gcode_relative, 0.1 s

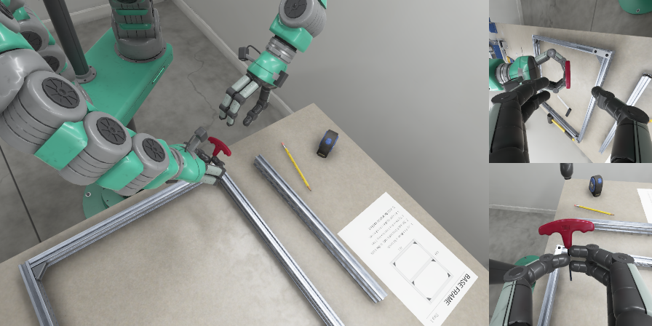R 517 -282 157, 31 65 -70, 91 -42 1, 0, tips 0 -9 129, 12 6 131, -12 5 130. L 549 -208 243, -27 -61 -75, 40 64 -66, 63, tips 0 41 146, 12 -40 146, -12 -39 147. Camera 652 -673 786, -9 55 -83, 94 31 11

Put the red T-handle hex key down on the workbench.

T1 G91 G1 X0.6 Y-11.0 Z-5.9 A-3.8 B1.8 C-0.1 S0.0
T2 G91 G1 X2.3 Y5.0 Z1.9 A0.0 B0.0 C0.0 S95.5
T2 M100 (thumb) 0.0 5.4 0.1
T2 M100 (index) 0.0 -5.8 0.1
T2 M100 (middle) 0.0 -5.4 0.1
